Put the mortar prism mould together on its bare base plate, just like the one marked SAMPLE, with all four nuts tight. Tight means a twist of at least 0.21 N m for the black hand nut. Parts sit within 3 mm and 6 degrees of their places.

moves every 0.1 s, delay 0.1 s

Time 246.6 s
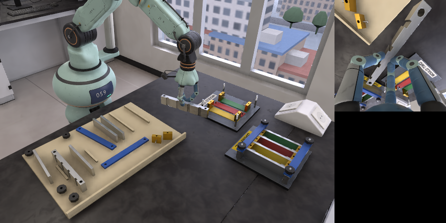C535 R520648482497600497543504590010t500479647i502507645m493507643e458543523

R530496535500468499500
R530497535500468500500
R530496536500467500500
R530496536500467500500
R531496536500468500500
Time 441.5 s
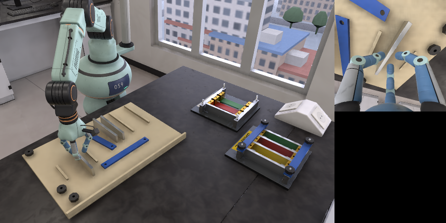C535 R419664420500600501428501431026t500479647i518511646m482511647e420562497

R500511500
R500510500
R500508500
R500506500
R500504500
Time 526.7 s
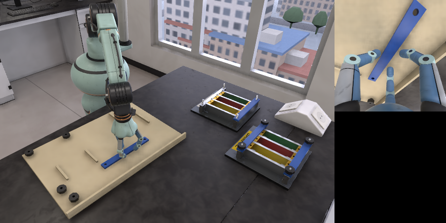C535 R461674434500600501571501429047t500468647i527516647m473516647e440569507

hold
hold
Rt500506500i496498500m505498500
hold
Rt500506500i496498500m505497500
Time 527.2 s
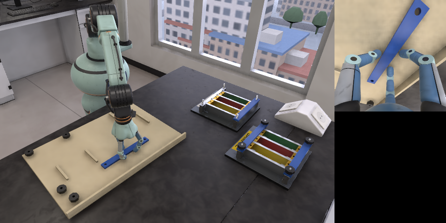C535 R461675434500600501571501429043t500471647i526515647m475515647e440570506

Rt500506500i496497500m504497500
Rt500501499i496497500m504497500
R501500499i496497500m505497500
Ri495497500m505497500
Ri495497500m505497500
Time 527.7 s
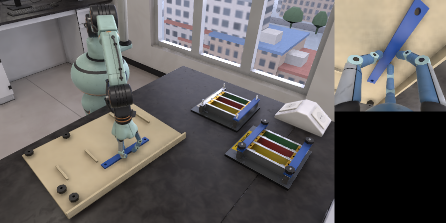C535 R461675434500600501571501429033t500473647i520512647m481512647e440570506

Rt500501500i495497500m505496500
R500500499i495497499m506496499
Rt500501500i494496499m506495499
R501501499m506495499
Ri495496500m506495499
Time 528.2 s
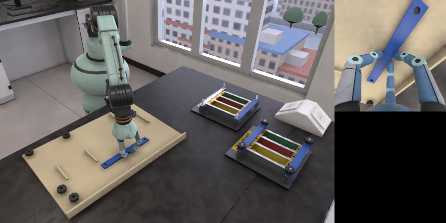C535 R461675434500600501571500429026t500472647i514509647m486509648e440571506

Ri495496500m506495499
R501501500i495496499m507495498
Ri494495499m507495498
R500501499i494495499m506494499
R500501499i494495499m505495499
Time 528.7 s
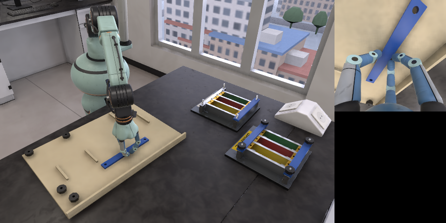C535 R462675433500600501571500429019t500470648i509507648m492507648e440571506

R501501500t500508498i493495496m506494496
R501500500t500510497i492494494m508494494
R500500500m507494494
Rt500508497
R500501500t500505498i493496495m507495495
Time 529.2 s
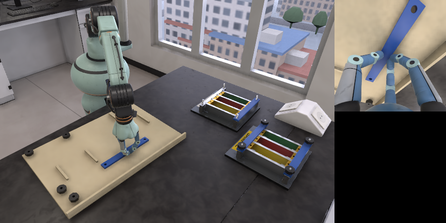C535 R462674433500600501571501429011t500475646i507504646m494504646e440571506

R500500500t500506498i492495495m509494495
Rt500507498i491494494m510494494
Rt500508497i490494493m511493493
Rt500509497i489493493m512493492
Rt500510496i488492492m513492491
Rt500511496i487492491m514491490
Ri486491490
Rt500512495i485491489m515490489
Rt500513495i484490489m516490488
R500498501t500514494i483490488m517489487
R500497501t500515494i482489487m518489486
R500494500t500516493i481489486m519488485
R500492499t500517492i480488485m520488484
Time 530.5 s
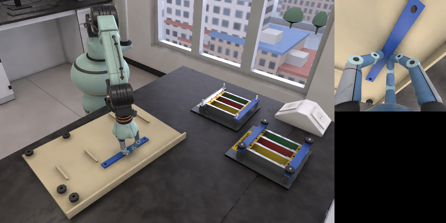C535 R462674433500600501571501429010t500475646i506504646m495503646e440571506

R499490500t500518492i479488484m521487484
R499489500t500519491i478487483m522487482
R500489500i478487482m522486482
R500490500t500520490i477486481m523486480
R500494500t500521490i476486480m524485480
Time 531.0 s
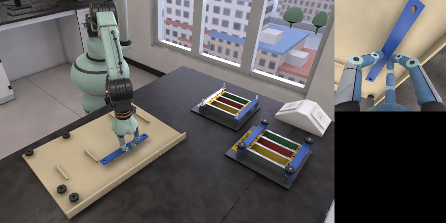C535 R462669433500600500571500429009t500475646i506503646m495503646e440568507

Rt500522489i475485479m525485478
Rt500523489i474485478m526484478
Rm526484477
R500497501
R500491501
R501484500
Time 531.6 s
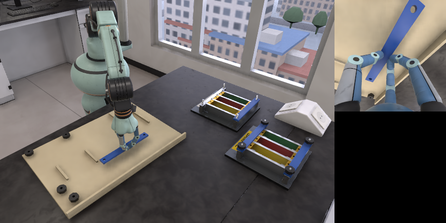C535 R462668433500600501571500429009t500475646i505504646m495503646e440567507

R502476501
R505470504
R512466512
R520466518
R527470524501499501500
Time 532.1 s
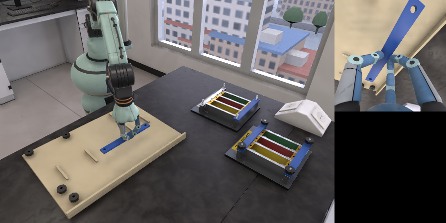C535 R464655435500600500571500429009t500475646i505504646m495504646e440559512

R531476527
R534481529
R534486529500499500500
R534490530
R535492531501499500500
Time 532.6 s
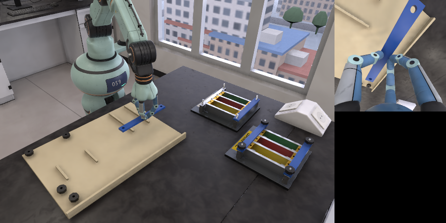C535 R481643450499600500572501430009t500475646i505504646m495503646e447548522

R535495531
R536498531
R536499532501499500500
R535499531
R535499531
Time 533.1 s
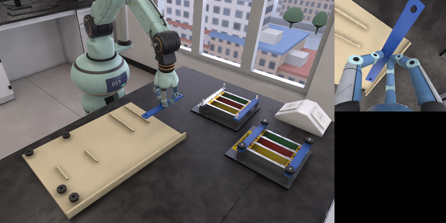C535 R501641467499600501573502431009t500475646i505504646m495503646e456543531

R536499531501499501500
R536499531
R535499531
R535499531
R536499531500499500500
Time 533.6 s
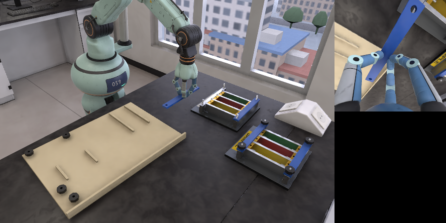C535 R520641484498600502573503432009t500475646i505504646m495503646e465544539

R536499531
R536499532501499500500
R535499532
R535499531
R536499531500499500500
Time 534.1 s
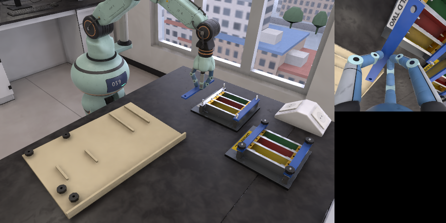C535 R540641501497600502574504433009t500475646i505504646m495503646e475548546

R535501531
R534505530501499500500
R531510527
R519520516
R506527506
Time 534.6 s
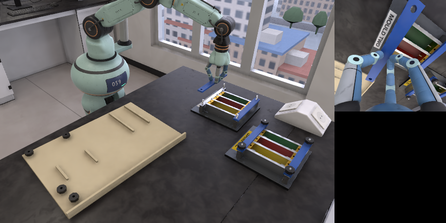C535 R559644517496600503575504434009t500475646i505504646m495504646e486558553

R500525500
R499518499
R499508500
hold
hold
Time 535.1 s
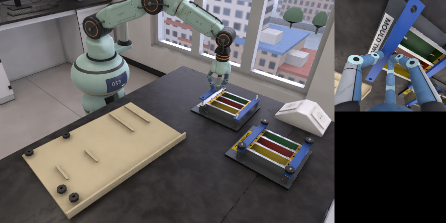C535 R561655519497600503575504434009t500475646i505504646m495504646e489564552

hold
R500500500499500499500
R500501500499500498500
R500500500
R500500500
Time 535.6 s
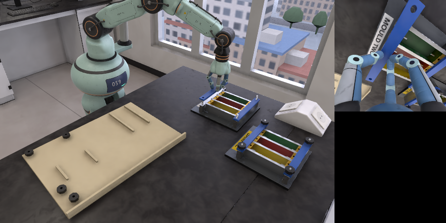C535 R561655519498600502575502434009t500475646i505504646m495504646e488562553

R500502500
R500502500
R500502500
R500502500
hold
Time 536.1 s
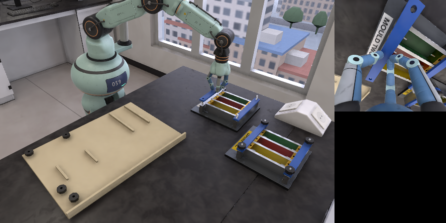C535 R561657519499600502575502434009t500475646i505504646m495504646e489563553

hold
R499499500
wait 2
R500501500
R500504500
R500507500
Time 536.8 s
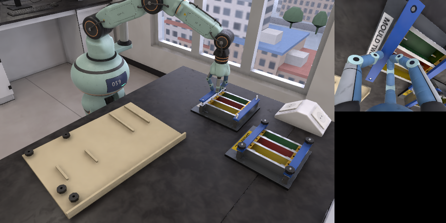C535 R561658519499600502575502434009t500475646i505504646m495504646e489563552

R500507500
R500507500
R500506500
R500504501
R500502501
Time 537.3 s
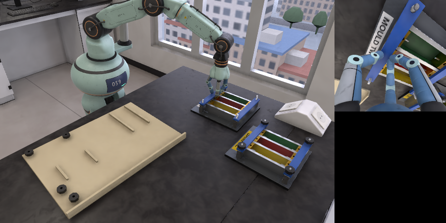C535 R561662519499600502575502434009t500475646i505504646m495504646e490566552

R499500500
hold
hold
hold
R500500500499499500500t500521490i478487481m522486481
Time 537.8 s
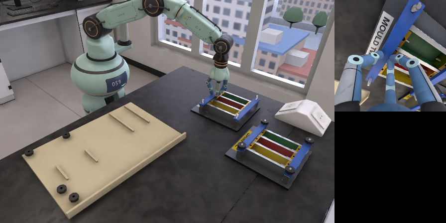C535 R560663519499600502575502434009t500475646i505504646m495504646e490566552

Rt500510495i494496493m505496493
R500500500500500500500t500498499i514508500m485508500
Rt500494500i522512501m479511501
Rt500492502i520511503m480511503
hold
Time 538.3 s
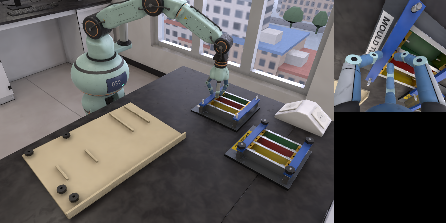C535 R561663519499600501576502435032t500472646i519511645m481511646e490566552

Rt500498500
hold
hold
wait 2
R500490500
R498481499t500504501i498498500m502498500
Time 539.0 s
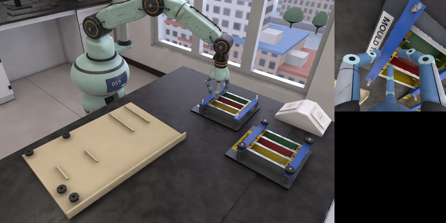C535 R560662519499600501576502435047t500468646i527516647m473516647e490566552

R486478494500503500500t500504499i494496498m507496498
R472480488500506500500t500503500i498498500m502499500
R460486482500508500500t500505499i493496498m507496498
R453494479500509500500t500500501i501501501m498501501
R451499478500509501500
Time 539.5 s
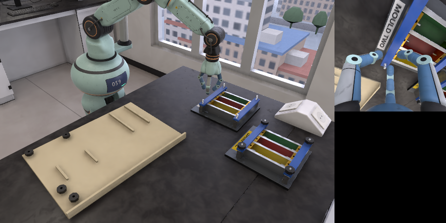C535 R547653513500600501569501428035t500474646i522512646m479512646e482553551

R450500478500510501500m497502501
R450500478500510500500
R450499478500510500500
R449499478500510501500
R449500477500510501500
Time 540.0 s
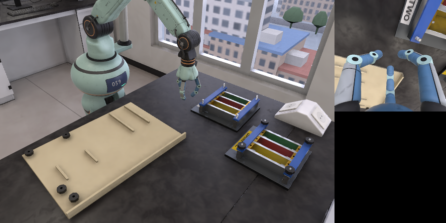C535 R519653501500600501554501416040t500472647i524514647m476514647e467540546

R450500477500510501500
R451500478500510501500
R450500478500510501500
R449500478500510501500
R450500477500510500500
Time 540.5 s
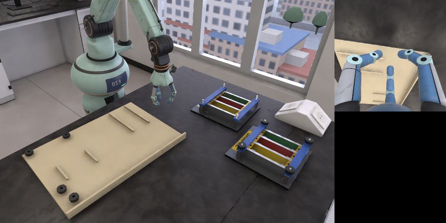C535 R491653489500600501537501407040t500472647i524514647m476514647e453534540

R451500478500509500500
R450500478499509501500
R449500477499510501500
R449500478500510501500
R450500478500510501500
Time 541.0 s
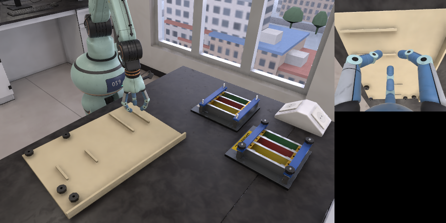C535 R464653477500600501519501402040t500472647i524514647m476514647e440532535

R450500477500510501500
R450500477500510501500
R450500478499510500500
R450500478499510500500
R450500479500510501500
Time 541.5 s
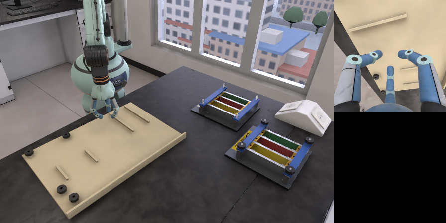C535 R436653464501600501500501400040t500472647i524514647m476514647e428533528

R451500478500510501500
R450500477499510501500
R450500478499509501500
R450500478500509501500
R449500478500510501500
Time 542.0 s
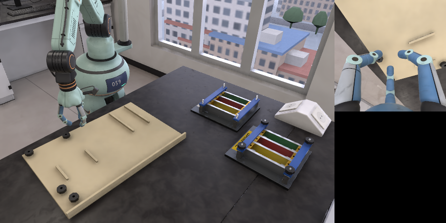C535 R409653452500600501482501402040t500472647i524514647m476514647e415538522

R449501478499510500500
R450501478499510500500
R450504478500510501500
R452508478500510501500
R456514480499509501500
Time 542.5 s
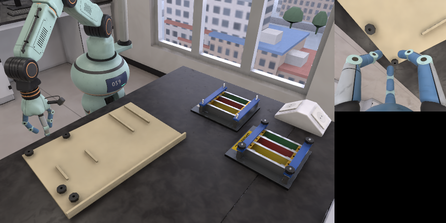C535 R381654440501600501463501407040t500472647i524514647m476514647e400548514

R461519483499507501500
R474521488499505500500
R487519493499503500500
R495511498
hold
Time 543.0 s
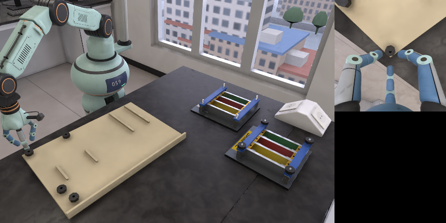C535 R366663433501600501454501411040t500472647i524514647m476514647e390563507

hold
hold
R501507500
R501514500
R500518500
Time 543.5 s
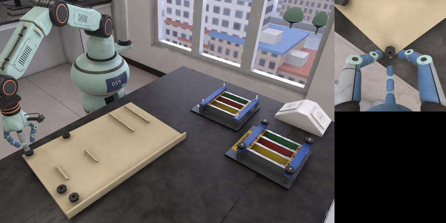C535 R366666433500600500454501411040t500472647i524514647m476514647e390564507

R500518500
R500516500
R500513500
R500508500
R500504500
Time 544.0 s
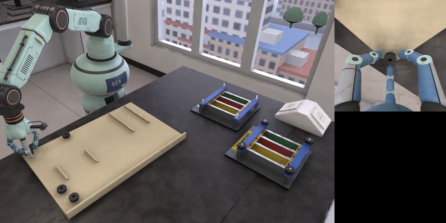C535 R366674433500600500454501411040t500472647i524514647m476514647e389569505

R500502500
hold
Rt500506500i495497500m505497500
hold
Rt500506500m505497500
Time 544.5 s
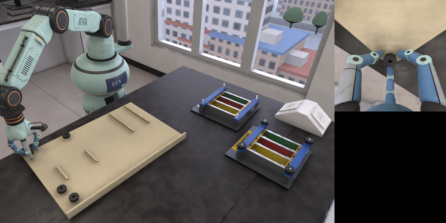C535 R366675433500600500454500411035t500475647i522513647m478513647e389570505

Rt500506500i495497500m505497500
Rt500506500i495497500m505497500
Rt500503498i497498498m504498498
Rt500507496i492495495m509495495
Rt500511494i487492492m514492492
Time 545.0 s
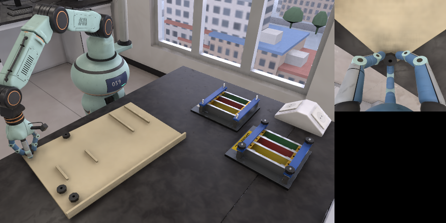C535 R366675433500600500454500411027t500479647i519511647m481511647e389570505

Rt500512495i486492493m514491492
Rm513491493
hold
hold
R500498500
R500497500
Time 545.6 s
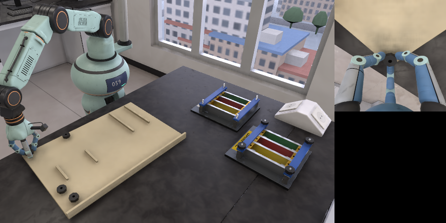C535 R366675433500600500454500411025t500480646i518511646m483511646e389570505

R500495500
R500494500
R500492500
R500491500
R500490500
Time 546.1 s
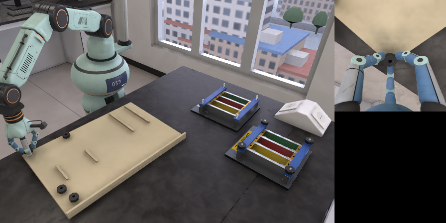C535 R366672433500600500454500411025t500480646i518511646m483511646e390568505

R500491500
hold
R500499500
hold
hold
R500491500
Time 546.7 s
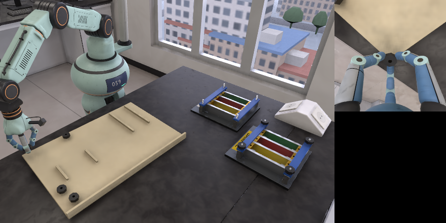C535 R366669433500600500454500411025t500480646i518511646m483511646e390566506

R500482500
R504472502500497500500
R510466506501494500500
R520462511500487500500
R531464515500480500500
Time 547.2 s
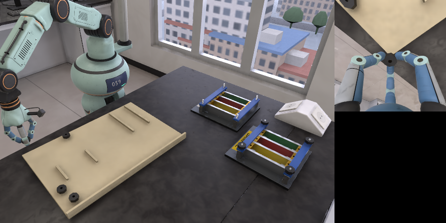C535 R368657434500600501458501409025t500480646i518511646m483511646e392559509

R539469519501475500500
R542476522501473500500
R545483523501472500500i488492494m512490493
R547487524501470500500
R547491524501469500500
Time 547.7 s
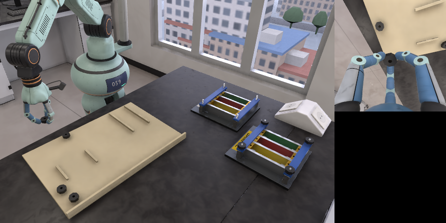C535 R388642445500600500503500400025t500480647i518511646m482510646e404540520

R548495524501470499500
R548498524501470499500
R548499524500469499500
R548500525501469500500
R547500525501470500500
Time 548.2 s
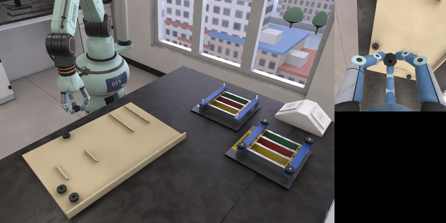C535 R415640458500600500558500419025t500479647i518510646m482510646e416529531

R547500524501470499500
R547500524501469499500
R548500524500469500500
R548500525500469500500
R547500525501470499500
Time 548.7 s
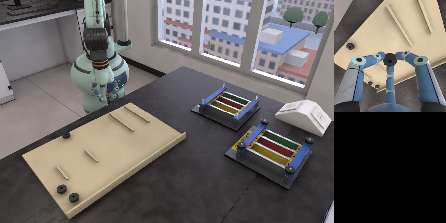C535 R441640472499600500594501465025t500479647i518510646m482510646e427525539

R548500524501470499500
R548500524501469499500
R548500525500469499500
R547500525500470499500
R547500524501470500500
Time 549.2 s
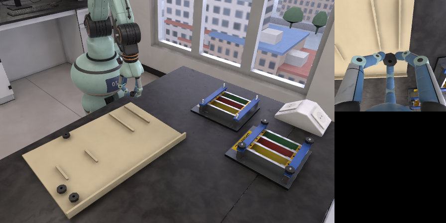C535 R467640485499600500597501523025t500479647i518510646m482510646e437523546

R547500524501470500500
R548500524500469499500t500512495i489491494m512491494
R547500524500469499500
R547500525501470499500
R548500525501470499500
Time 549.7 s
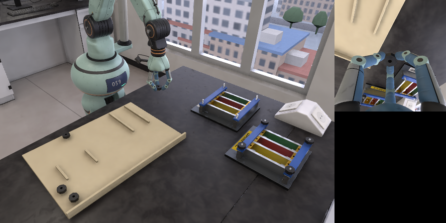C535 R493640499499600500568501573025t500479647i518510646m482510646e448525550

R548500524500469499500
R547500524500469499500
R547500525500470500500
R547500525500470500500
R548500524501469499500
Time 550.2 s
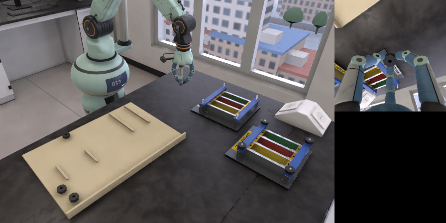C535 R519640512498600500516500599025t500479647i518510646m482510646e461530554

R548501524501469499500
R548501525500469499500
R547500525500470499500
R547500524500470499500
R547501524501470499500
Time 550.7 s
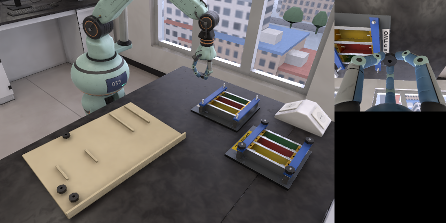C535 R546640526499600500458499591025t500479647i518510646m482510646e476541559

R548502525501469500500
R546505524500470499500
R543511522500472499500
R527524514500483499500
R510535505500494499500
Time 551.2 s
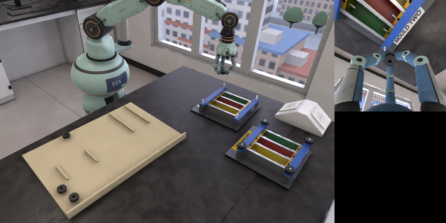C535 R571642538498600500416499554025t500479647i518510646m482510646e492560564

R501530500
R499521499
R499512499
R500504500
hold
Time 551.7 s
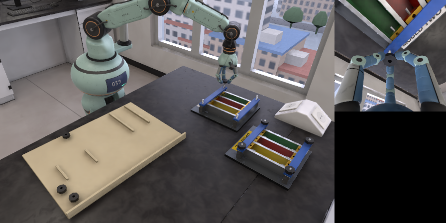C535 R574656539499600500413499549025t500479647i518510646m482510646e495568564

hold
R500501500
R500502500
R500502500
R500502500
R500503500
